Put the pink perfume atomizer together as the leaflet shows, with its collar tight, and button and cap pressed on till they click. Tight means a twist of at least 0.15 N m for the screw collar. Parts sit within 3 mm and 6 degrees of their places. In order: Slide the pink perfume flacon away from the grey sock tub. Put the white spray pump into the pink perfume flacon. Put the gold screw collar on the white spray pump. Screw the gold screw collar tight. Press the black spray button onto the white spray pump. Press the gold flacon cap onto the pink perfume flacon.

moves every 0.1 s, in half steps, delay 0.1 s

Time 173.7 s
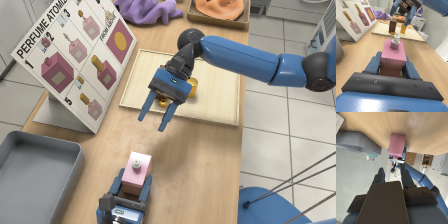C554 R497646346459545420590534473045e599624373 L489667322524524594597500476057e545613264

R510512538533490487500
R510514538533492487500
R509516540533494487500
R509520540534496485500
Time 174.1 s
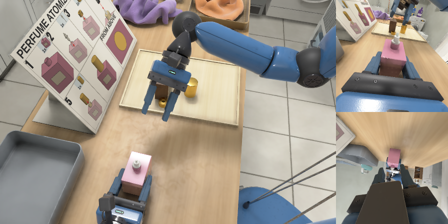C554 R499649354469567432594530487045e594622374 L489667322524524594597500476057e545613264

R509522540534500485500
R507522539531502486500
R506522536530502485500
R507524535530502485500
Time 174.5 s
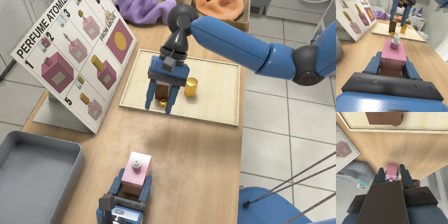C554 R501654363478584451597522494045e591620374 L489667322524524594597500476057e545613264

R507522532529504487500
R507520532526506487500
R508518530523506488500
R506518529522508490500
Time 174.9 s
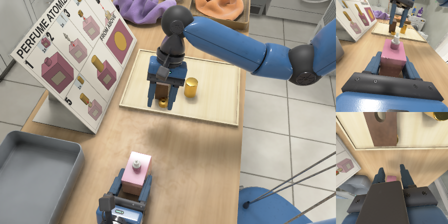C554 R502659370486594470599512494045e588619373 L489667322524524594597500476057e545613264

R505518526519508491500
R506518525518508490500
R506516522517506491500
R502514520516506493500
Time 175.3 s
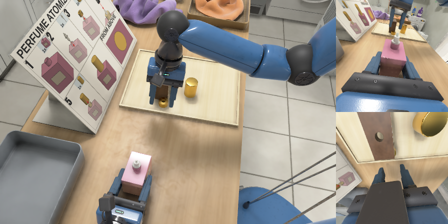C554 R504663376493599485599506489045e586619373 L489667322524524594597500476057e545613264

R503512518514508492500
R504510516513508494500
R505510515513506494500
R505508512510506494500
